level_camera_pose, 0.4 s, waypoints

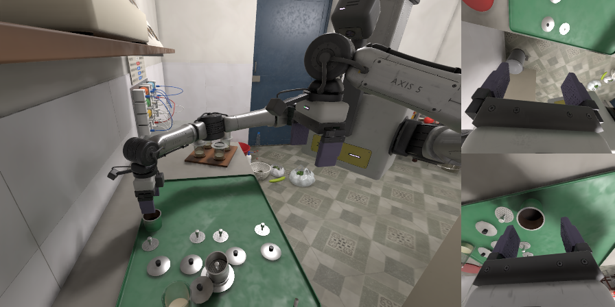R -244 430 541, 1 100 0, -15 0 99, 74. L 172 176 402, 0 100 0, -20 0 98, 94. Base. Camera 1329, 1 43 90, 100 -2 0
R439608385501600500485500599074 L543544350500600500480500598094 B500500500

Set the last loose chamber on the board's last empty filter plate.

R439608386501600500485500599074 L543544351500600500480500598094 B502499511
